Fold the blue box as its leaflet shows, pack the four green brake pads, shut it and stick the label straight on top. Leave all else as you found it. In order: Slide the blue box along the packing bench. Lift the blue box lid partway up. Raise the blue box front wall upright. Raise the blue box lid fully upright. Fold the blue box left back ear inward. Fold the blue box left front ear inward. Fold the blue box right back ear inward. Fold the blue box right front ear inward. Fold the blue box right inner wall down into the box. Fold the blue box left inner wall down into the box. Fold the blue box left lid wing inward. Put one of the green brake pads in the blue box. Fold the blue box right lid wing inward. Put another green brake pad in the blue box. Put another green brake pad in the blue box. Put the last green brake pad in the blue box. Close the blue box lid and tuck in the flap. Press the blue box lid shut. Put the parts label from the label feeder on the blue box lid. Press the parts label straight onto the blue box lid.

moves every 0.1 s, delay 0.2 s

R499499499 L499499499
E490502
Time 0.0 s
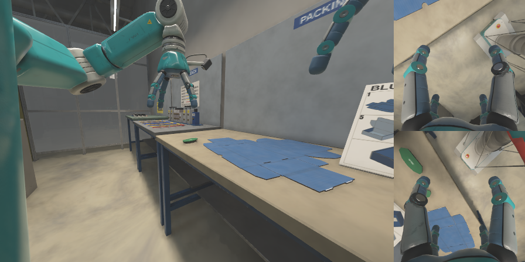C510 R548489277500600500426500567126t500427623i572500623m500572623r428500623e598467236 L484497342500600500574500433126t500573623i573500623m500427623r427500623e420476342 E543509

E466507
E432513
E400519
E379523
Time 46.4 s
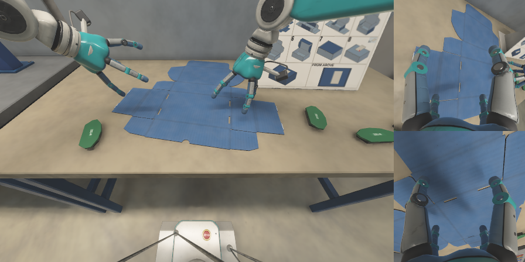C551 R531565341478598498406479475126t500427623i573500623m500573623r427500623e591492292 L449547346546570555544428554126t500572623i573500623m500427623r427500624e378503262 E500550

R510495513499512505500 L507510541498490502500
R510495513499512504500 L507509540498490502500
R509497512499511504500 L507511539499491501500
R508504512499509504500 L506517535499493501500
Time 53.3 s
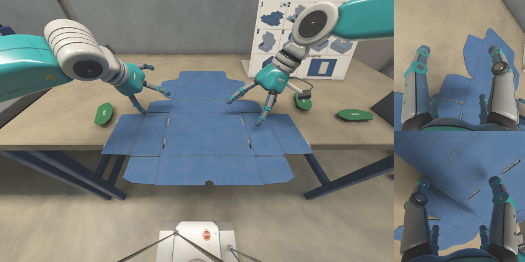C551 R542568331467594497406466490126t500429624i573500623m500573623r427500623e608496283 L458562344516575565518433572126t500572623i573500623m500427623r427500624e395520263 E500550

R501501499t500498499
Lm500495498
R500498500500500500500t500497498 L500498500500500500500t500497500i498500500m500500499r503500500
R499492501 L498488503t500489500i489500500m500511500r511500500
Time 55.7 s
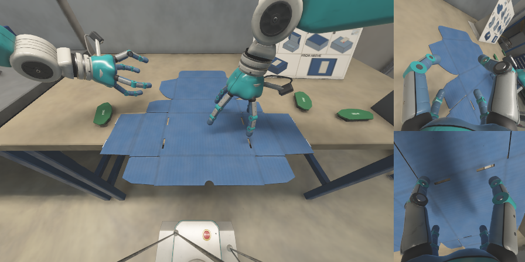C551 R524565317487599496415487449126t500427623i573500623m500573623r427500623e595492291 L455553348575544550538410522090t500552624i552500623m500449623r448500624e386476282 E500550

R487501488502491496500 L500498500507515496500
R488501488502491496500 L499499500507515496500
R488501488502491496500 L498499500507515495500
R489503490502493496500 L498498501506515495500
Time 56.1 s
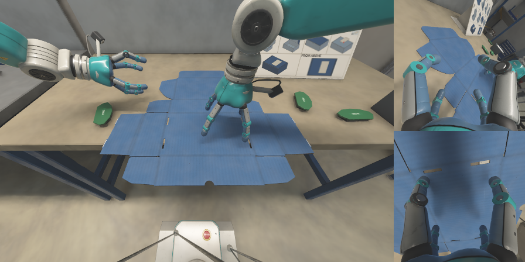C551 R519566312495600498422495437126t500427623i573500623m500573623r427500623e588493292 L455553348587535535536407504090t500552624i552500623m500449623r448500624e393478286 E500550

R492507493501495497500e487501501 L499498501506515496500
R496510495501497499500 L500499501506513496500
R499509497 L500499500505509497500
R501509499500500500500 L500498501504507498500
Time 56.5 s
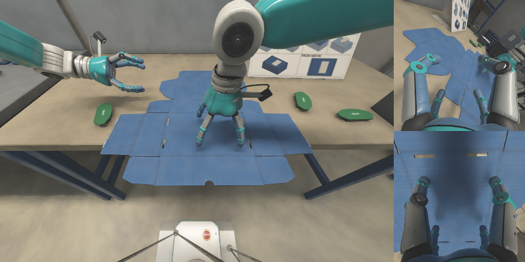C551 R514569308501600500429501429126t500427623i573500623m500573623r427500623e582493293 L454553348595526516528405487090t500552624i552500623m500449623r448500624e402488288 E500550

R500508499 L500496501504507498500
R500506499 L500498498502505498500
L499498497501502499500
hold
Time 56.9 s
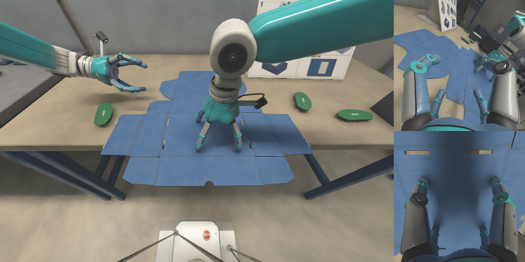C551 R514574307501600501430501428126t500427623i573500623m500573623r427500623e580496293 L454553348597522505522405478090t500552624i552500623m500449623r448500624e412500286 E500550

Ri500500501
Rm500499500
Ri499500501
Rt500501500
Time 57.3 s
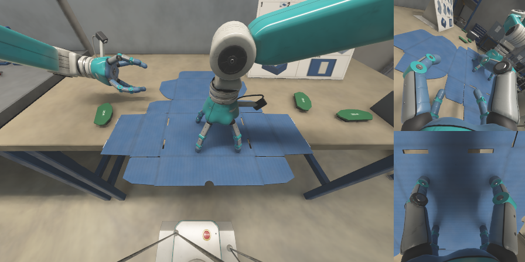C551 R514574308500600501430501428126t500427623i573500623m500573623r427500623e581496293 L454553347598521503521405476090t500552624i552500623m500449623r448500624e415503285 E500550

R500501499503500500500
R500500498505500500500m500499501
R500499498506500500500
R500499498507500500500i498500500m500498501
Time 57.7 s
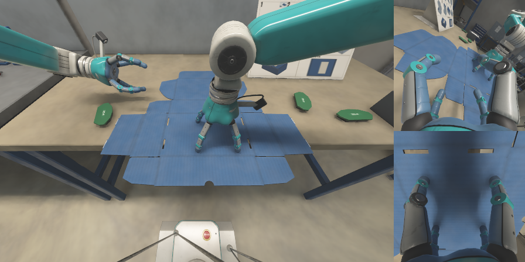C551 R514574308500600502430502428126t500427623i574500623m500573622r427500623e581496293 L454553348598521503521405476090t500552624i552500623m500449623r448500624e414503286 E500550

R500499498508500500500
R501499498508500500500t500499500
R501500498507500500500
R501500498507500499500
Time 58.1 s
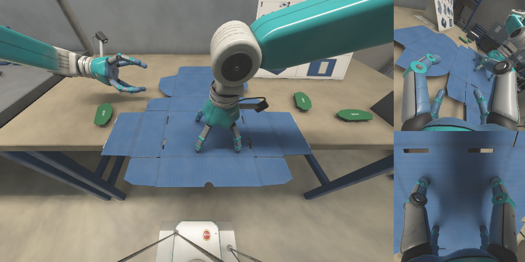C551 R514573307500599511431508428126t500428623i574500623m500573623r427500623e581496293 L454553348598521503521405476090t500552624i552500623m500449623r448500624e414503286 E500550

R501499498508500499500i497500501m500498501
R501499499507500499500
R501500499505501500500i497500502
hold
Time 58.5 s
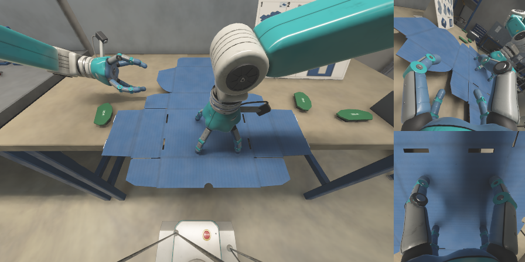C551 R514573307500598521431515429126t500427623i573500622m500573623r427500623e582496292 L454553348598521503521405476090t500552624i552500623m500449623r448500624e414503286 E500550

hold
R500501500501500499500
hold
hold
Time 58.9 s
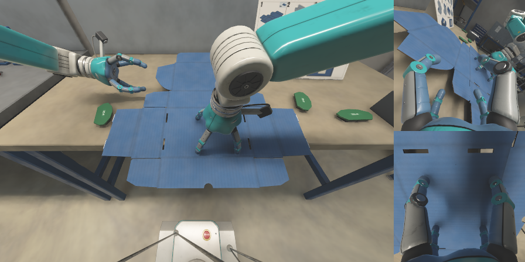C551 R514572307500597524430517430126t500427623i573500623m500573623r427500623e582496292 L454553348598521503521405476090t500552624i552500623m500449623r448500624e414503286 E500550

Ri497500501m500497501 L505502501500499503500
L510505501501498505500
L512505500501497506500
L513506499501496507500
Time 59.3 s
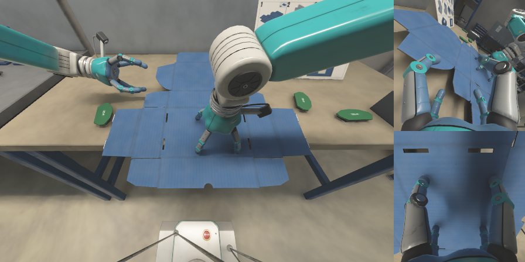C551 R514572307500597524431517430126t500427623i573500623m500573623r427500623e582496292 L455554348597523504523406477090t500552624i552500623m500449623r448500624e413501286 E500550

Ri496500501 L516506500501496507500
L520504500
L523503500
L525502501
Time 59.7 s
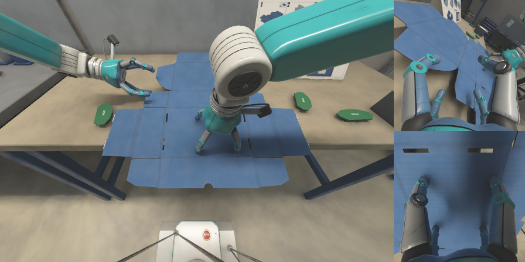C551 R514572307500597524431517430126t500427623i573500623m500573623r427500623e582496292 L461557348594532510533409477090t500552624i552500623m500449623r448500624e409491289 E500550

L524501501
Rm500497502 L525499500
Ri497500502 L525499500
L526499499
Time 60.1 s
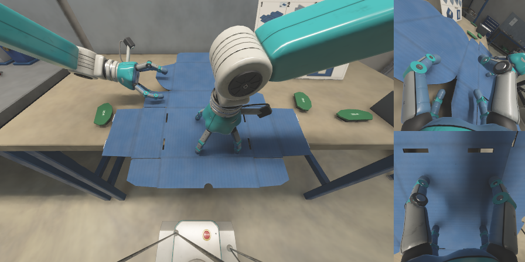C551 R514572307500597524430517430126t500427623i573500623m500573623r427500623e582496292 L471559349594533510534409477090t500552624i552500623m500449623r448500624e414492290 E500550

L522499499
Rt500501500 L512499499
hold
hold
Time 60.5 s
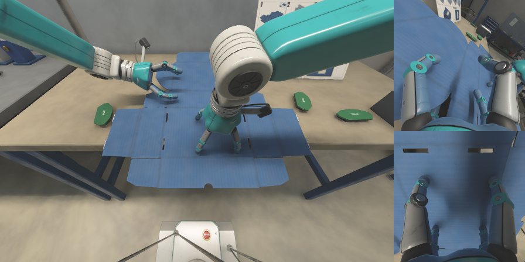C551 R514572307500597524431517430126t500427623i573500623m500573624r427500623e582496292 L482559349594533510534409477090t500552624i552500623m500449623r448500624e420493291 E500550

Ri496500501m500497501 L500491498
R501501501 L501485497
R501502501498500499500m500498500 L501488497502500500500
R501503502496500499500 L500494495505501499500
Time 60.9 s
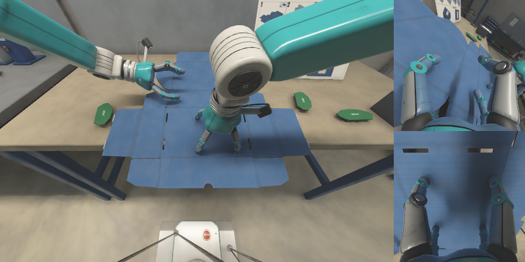C551 R514572306500597524431517430126t500427623i573500623m500573624r427500623e582496292 L483558348594533510534409477090t500552624i552500623m500449623r448500624e419491292 E500550

R501503502496501500500i497500501 L499495496507501498500
R501503501496501500500r501500500 L499496496508501498500
R501503501496500500500 L499497496508501498500
R501503501496500499500 L499497496507501499500m500502500
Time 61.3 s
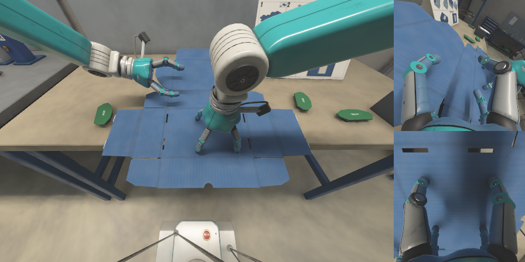C551 R514573307500598519430513429126t500427623i573500623m500573623r427500623e582496293 L483555347595531511533410471092t500552624i552500623m500447623r448500624e415488292 E500550

R501503501495500499500 L499498495507501499500m500503500
R501504501495500500500 L499498495508501499500
R501504501495501500500t500501501 L499498495508502499500m500505501
R501504501495501500500i498500501m500498501r502500501 L499498494507502498500
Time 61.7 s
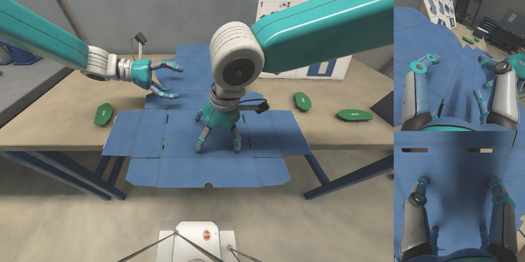C551 R514573307500599513431510429126t500427623i572500623m500572623r426500622e581496293 L483555345595527513530413460093t500552624i552500623m500446623r448500624e412489291 E500550

R501504501494500500500 L498499494507502498500m500506501
R501504501494500500500 L498499493507502498500m500508501
R502504501495500500500t500502501m500499501r502500501 L499498492507502499500
R502504500495500500500i499500501 L499497492507502499500m500509501
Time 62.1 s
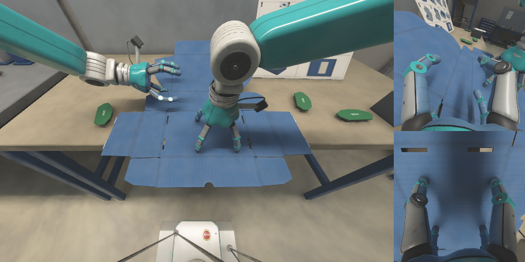C551 R514573307500600507431505428126t500426623i572500623m500572623r427500623e581496293 L482555343596523513526418450094t500552624i552500623m500444623r448500624e410491290 E500550

L500497492507502499500m500510501
R502504500497501500500 L500496491507501499500m500511500
Rm500499500r502500501 L500495491508501499500m500511500
Ri499500500 L500495492507502499500m500512500
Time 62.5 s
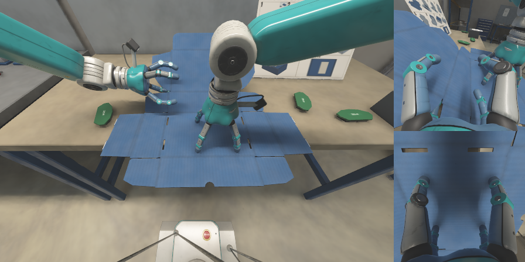C551 R514574307500600502431502428126t500427623i572500624m500572624r427500623e581496293 L482555340597519513523423440094t500552624i552500623m500445623r448500624e407491289 E500550

L501497495504501500500
Rt500502500 Lm500512500
L501498498
Rm500499500
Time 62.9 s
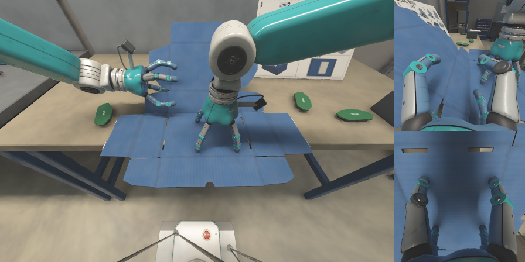C551 R514574307500600502431501428126t500427623i572500624m500572623r427500623e580496293 L482554337598517513522429433092t500552624i552500623m500446623r448500624e404491288 E500550

Rr502500502
Ri499500500 Lm500511501
Rt500502501
Ri499500500r502500501
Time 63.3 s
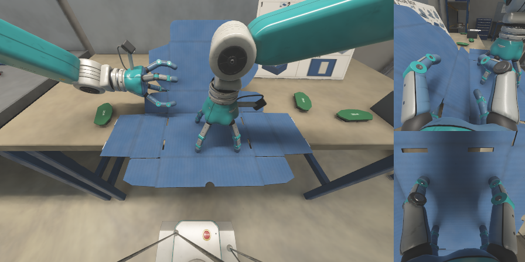C551 R514574307500600501431501428126t500427623i572500623m500573623r427500623e581496293 L482554337598517514522429433091t500552624i552500623m500448623r448500624e404491288 E500550

Ri500500501 Lm500511500
Rt500502501r502500500
R501504500
R501505500497501499500i499500500m500500501 Lm500510500
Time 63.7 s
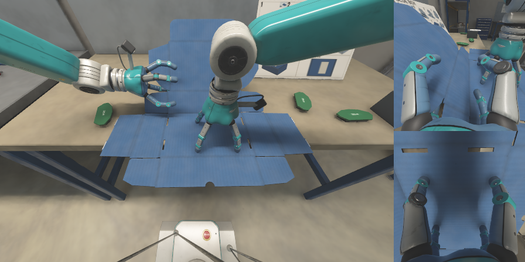C551 R514574307500600501431501428126t500427623i573500623m500573623r427500624e581496293 L482554337598517514522429433090t500552624i552500623m500449623r448500624e404491288 E500550

R502506499 L501497496502500500500
L500497492505500500500
Ri499500500 L500496489507500500500
L500496488508500500500m500509500
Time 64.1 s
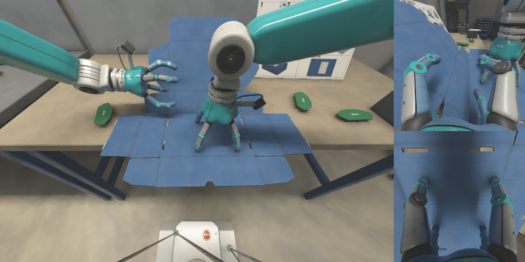C551 R513574308500600500431500428126t500427623i573500623m500573623r427500623e580496293 L482554337597517514522430432090t500552624i552500623m500449623r448500624e403491288 E500550

Rm500499500 L500497488509500500500
L500498488510500500500
Ri498500500 L500498488510500500500
L500499488509500500500
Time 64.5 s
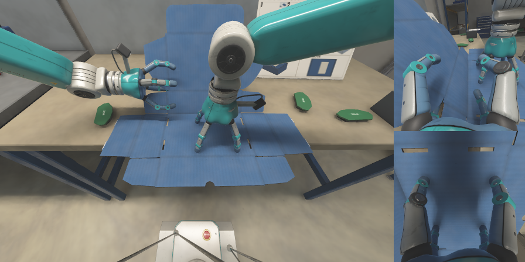C551 R514574308500600500431500428126t500427623i573500623m500573623r427500623e580496293 L482553333597515516522439424089t500552624i552500623m500449623r448500624e399491285 E500550

L500499488509500500500m500508500
Ri498500501 L501500488509500501500
L501500488510500501500
L500501488510500500500
